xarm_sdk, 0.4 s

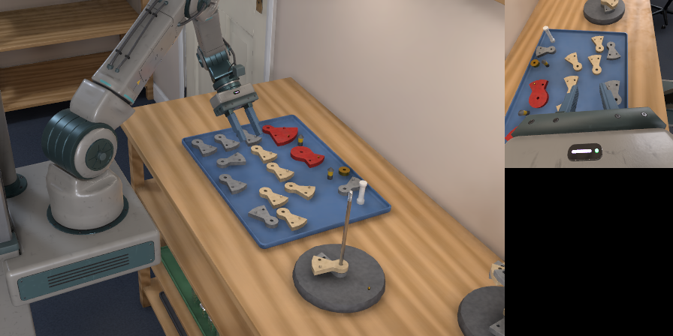R 520 166 122, 14 -70 -70, -98 -19 0, 40. Base. Camera -186 -1152 1024, 40 73 -56, 89 -46 3
arm.set_servo_cartesian([520.2, 165.7, 122.5, -179.8, -45.2, -79.1])
arm.set_gripper_position(311)
base.move(0.0, 0.0, 0.0)

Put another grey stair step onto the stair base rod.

arm.set_servo_cartesian([517.8, 264.1, 103.1, -180.1, -45.0, -68.7])
arm.set_gripper_position(303)
